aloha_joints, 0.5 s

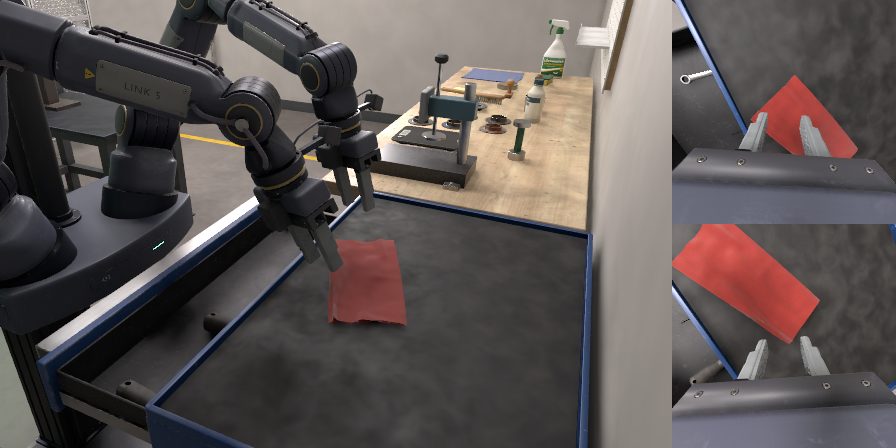R joints -12 41 4 73 -19 51 -45, 627 -84 203, 33 20 -92, 88 -43 22, 42. L joints -27 43 -14 70 -20 64 -92, 600 111 203, 22 9 -97, 89 -42 16, 42. Torso joints 543. Camera 894 -634 572, -36 81 -46, 91 42 1
[-0.467, 0.751, -0.250, 1.223, -0.349, 1.110, -1.601, 0.38, -0.208, 0.710, 0.077, 1.268, -0.340, 0.894, -0.777, 0.38, 0.543]

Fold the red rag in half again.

[-0.388, 0.951, -0.143, 0.886, -0.371, 1.259, -1.978, 0.38, -0.348, 0.666, -0.037, 1.450, -0.316, 0.659, -0.334, 0.38, 0.543]
